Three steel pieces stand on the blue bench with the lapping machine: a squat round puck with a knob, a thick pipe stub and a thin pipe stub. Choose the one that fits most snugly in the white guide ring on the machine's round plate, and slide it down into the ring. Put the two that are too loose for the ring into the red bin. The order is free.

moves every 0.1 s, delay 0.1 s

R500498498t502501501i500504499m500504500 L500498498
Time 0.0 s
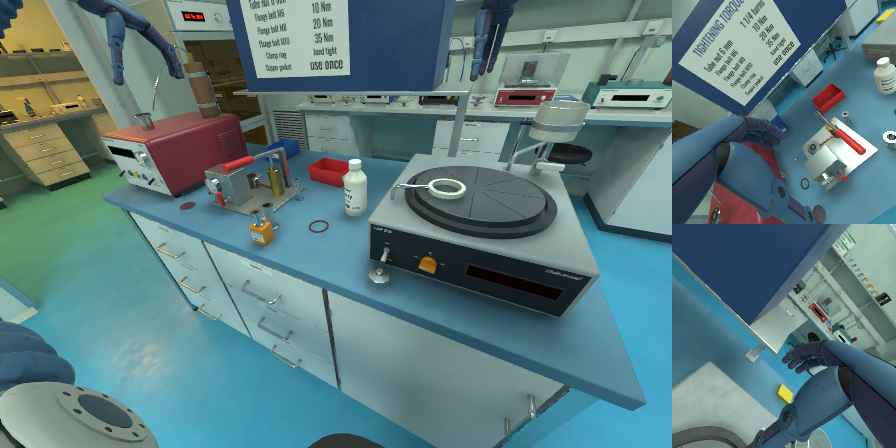C535 R580517414500600500549500587116t515473639i523611642m506611642r489611637e619501285 L389506417500600500451500413116t515527639i523389642m506389642r489389637e330532317

Rt499508503i500506498m500507500
Rt495506500m500506500
R501498498t494506501
Rt496506501
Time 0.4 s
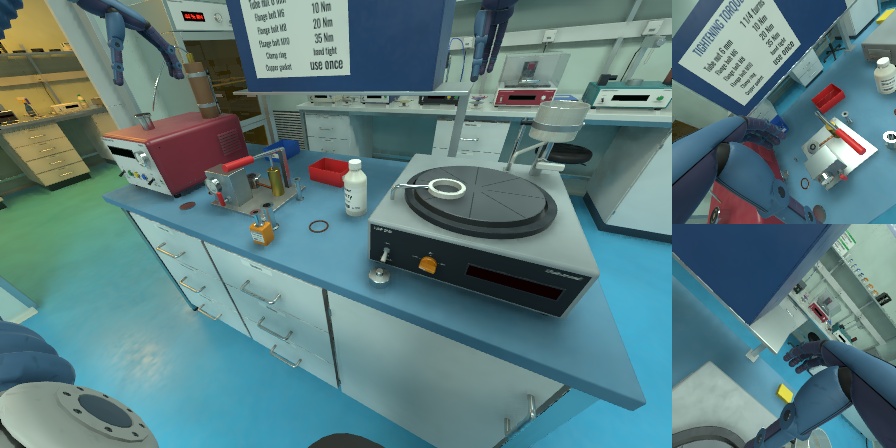C535 R580517414500600500549500587116t511480640i523617640m506617642r489611637e619501285 L389506417500600500451500413116t515527639i523389642m506389642r489389637e330532317

Rt499507503
Rt500506502
Rt501505501
Rt501505501
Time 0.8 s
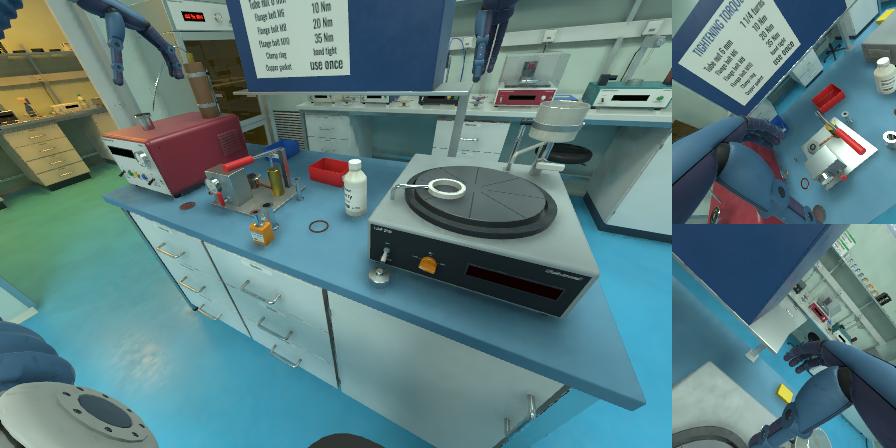C535 R580517414500600500549500587115t511488643i523617640m506618642r489611637e619501285 L389506417500600500451500413116t515527639i523389642m506389642r489389637e330532317

Rt501505501
Rt500505502
Rt500505502
Rt500505501
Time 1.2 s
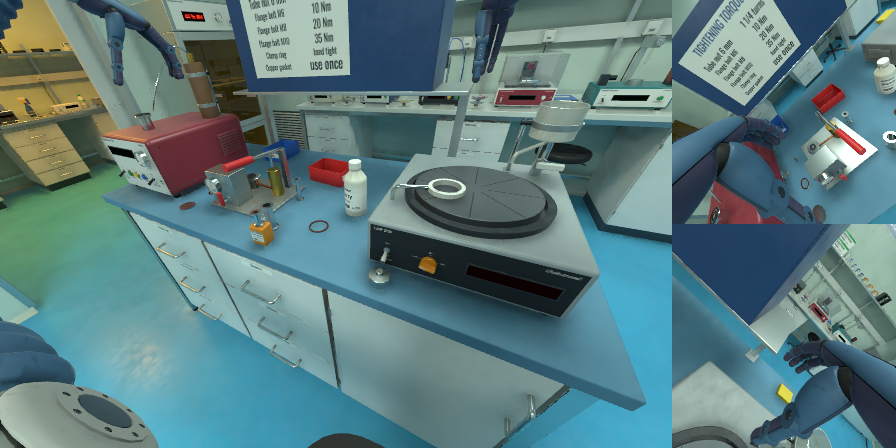C535 R580517414500600500549500587109t511493645i523617640m506618642r489611637e619501285 L389506417500600500451500413116t515527639i523389642m506389642r489389637e330532317

Rt501505500
Rt501505500
Rt501505501
R501497497t501505502
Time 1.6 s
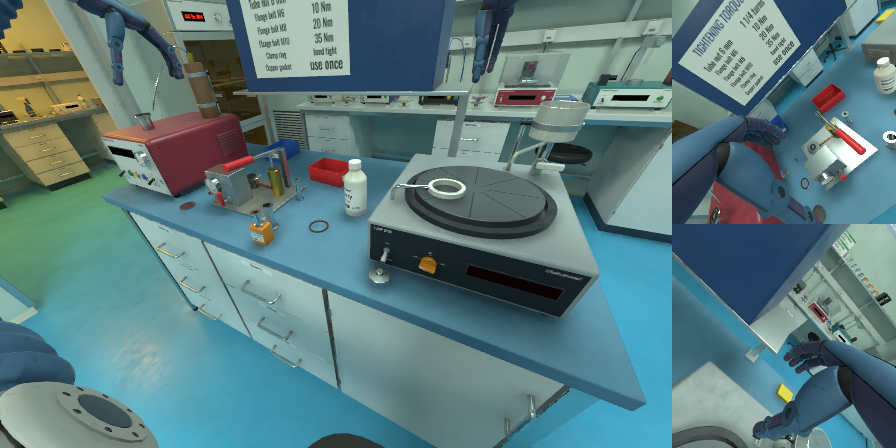C535 R580517414500600500549500587102t512500645i523617640m506618642r489611637e619501285 L389506417500600500451500413116t515527639i523389642m506389642r489389637e330532317

Rt501505501
R501497497t501505501
Rt501505500
Rt501505500
R500498498t501505500
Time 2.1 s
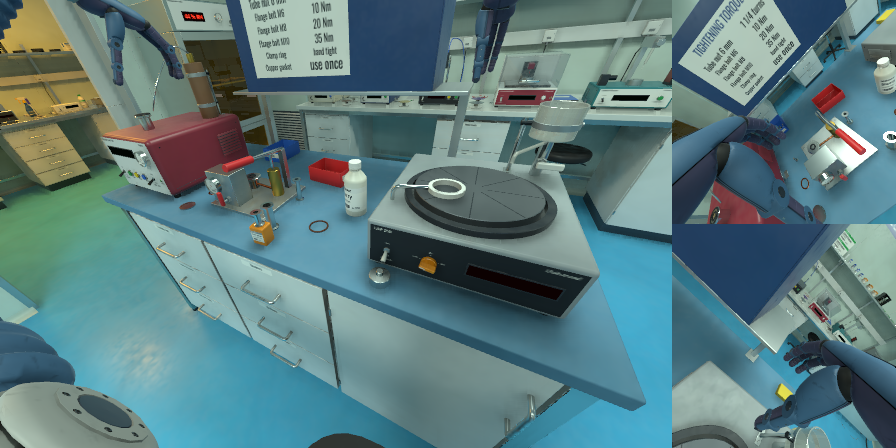C535 R580517414500600500549500587093t514509647i523617640m506618642r489611637e619501285 L389506417500600500451500413116t515527639i523389642m506389642r489389637e330532317

Rt500505501
R494502491500503500500t500505501
R486507482500506500500t500505501
R477514472500510500500t501505500
R470519465500514500500t501505499
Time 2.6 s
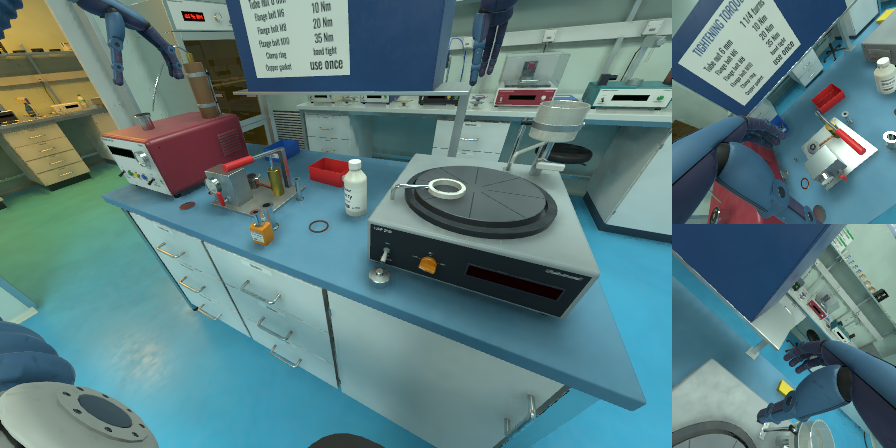C535 R576519409500600500554500584088t514515648i523617640m506618642r489612637e621500283 L389506416500600500451500413116t515527639i523389642m506389642r489389637e330532317

R467521462500516500500t501505499
R466521461500517500500t501505500
R467522461499518500500t501505501
R467522461499519500500t501505501e487491504
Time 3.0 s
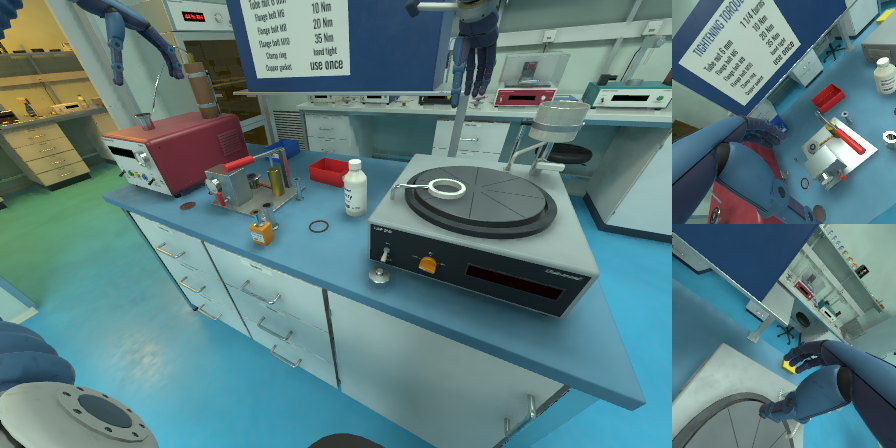C535 R562529394500600501573499569081t515521647i523617640m506618642r489612637e622498281 L389506417500600500451500413116t515527639i523389642m506389642r489389637e330532317

R467521463499519500500t501505500e479474499
R468520464499519500500t501504499e473465496
R468518464499519500500t500501499e468462495
R469520464499519500500t500504499e465467497
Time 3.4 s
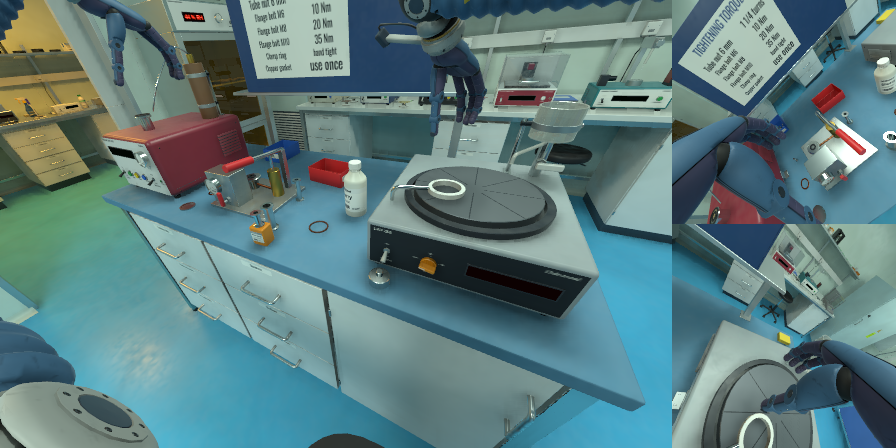C535 R548539380500600501589499546075t516527648i523617640m506618642r489612637e613486279 L389506417500600500451500413116t515527639i523389642m506389642r489389637e331532317

R469519465499519500500t500505500e463470498
R469519465499519501500e466480503
R470517465500519500500t501505500e464478501
R472517464499519500500t501502500e464480502
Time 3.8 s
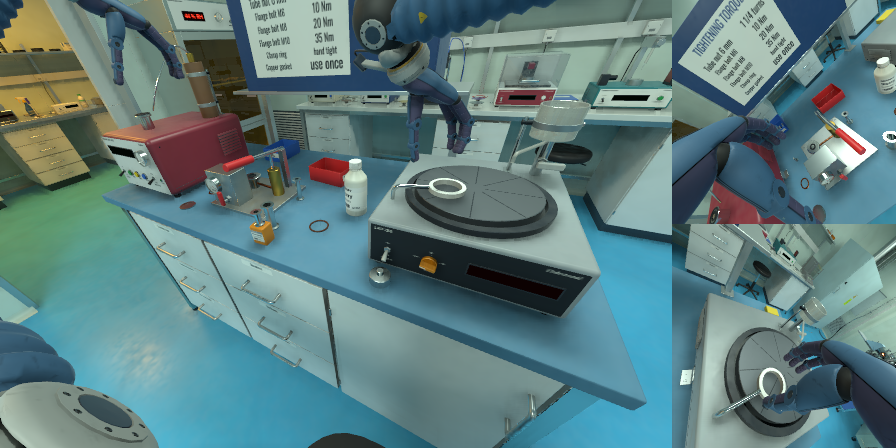C535 R535548365500600501598500520071t516532647i523617640m506618642r489612637e600473277 L390505417500600500451500413116t515527639i523389642m506389642r489389637e331531317

R471516463499519500500t500499500e468488506
R471517464499519500500e473497510 L501498498
R470522464499519500500t500498500e474501513
R470527465499519501500t500499500e479511519
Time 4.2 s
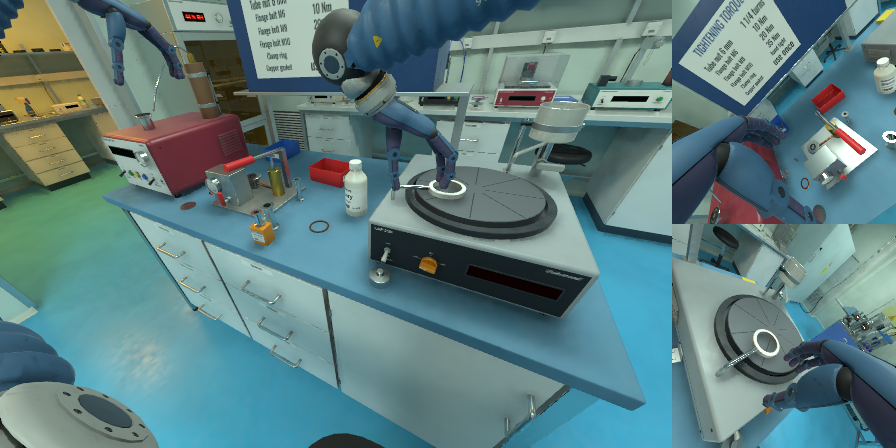C535 R522556351501600501600499492071t517532647i523617640m506618642r489612637e590469279 L390506417500600500451500413116t515527639i523389642m506389642r489389637e331531317

R472535470499518501500e492534534
R475543478499518501500t500501500e502558547
R480548492499517501500e506574552
R486549504500515501500e506583549
